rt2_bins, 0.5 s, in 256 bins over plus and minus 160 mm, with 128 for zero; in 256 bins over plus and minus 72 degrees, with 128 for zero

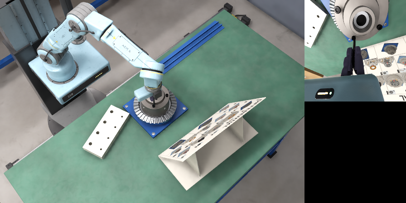R 599 165 193, 0 0 -100, 23 97 0, 5. Base. Camera 1176 -290 1453, -39 30 -87, 66 75 -4

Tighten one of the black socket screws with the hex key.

0 126 126 128 128 128 128 255 128 128 128
